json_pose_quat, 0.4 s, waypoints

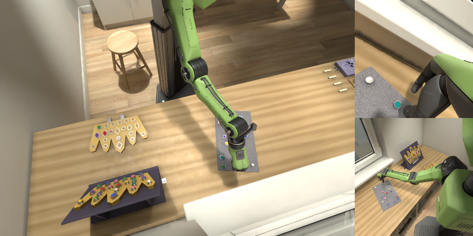R 668 -363 67, 5 5 -100, 84 -55 1, 14, tips 15 26 124, 15 68 125, 7 43 74, -10 40 66. Base. Camera 579 -661 882, -29 30 -91, 71 71 0
{"arm": {"position": [0.668, -0.363, 0.067], "rotation": [0.011, -0.879, -0.476, -0.032], "gripper": 0.014, "thumb": [0.015, 0.026, 0.124], "index": [0.015, 0.068, 0.125], "middle": [0.007, 0.043, 0.074], "ring": [-0.010, 0.040, 0.066]}, "base": [0.000, 0.000, 0.000]}

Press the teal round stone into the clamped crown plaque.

{"arm": {"position": [0.668, -0.363, 0.049], "rotation": [0.009, -0.879, -0.476, -0.032]}}
